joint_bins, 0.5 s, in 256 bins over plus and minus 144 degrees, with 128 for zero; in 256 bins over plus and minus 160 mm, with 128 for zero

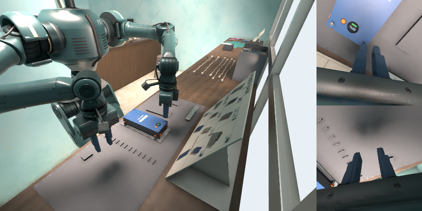R joints 67 57 -72 109 -102 93 62, 432 -264 91, 0 0 -100, -21 -98 0, 30. L joints 91 8 -104 71 -85 77 -95, 513 2 80, 0 0 -100, -38 92 0, 12. Torso joints 429. Base. Camera 754 -465 462, -43 72 -54, 85 52 2

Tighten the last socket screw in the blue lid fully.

128 128 128 128 128 128 128 70 132 148 125 151 126 126 131 69 128 128 128 128
